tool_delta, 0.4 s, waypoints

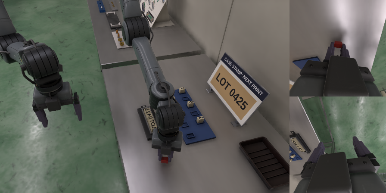R -259 505 460, 0 100 0, -97 0 -26, 94. L 71 676 432, 0 100 0, -99 0 16, 23. Base. Camera 712, 0 67 74, 100 0 0

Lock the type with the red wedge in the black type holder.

R500500500 L481509460500500500492 B500500500
